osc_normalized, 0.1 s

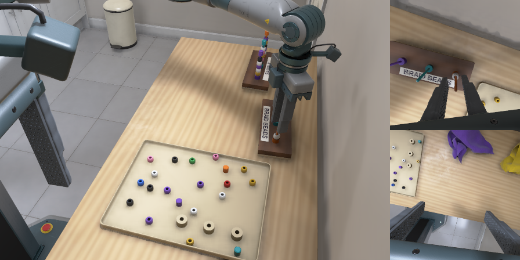R 479 -312 369, 0 0 -100, 0 -100 0, 128. L 759 225 87, 0 0 -100, 39 -92 -1, 29. Base. Camera 669 -450 655, -13 72 -68, 98 18 0

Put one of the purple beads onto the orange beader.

[0.000, 0.000, 0.000, 0.000, 0.000, 0.000, -1.00, -0.036, -0.031, 0.076, 0.000, 0.000, 0.000, 0.55, 0.000, 0.000, 0.000]
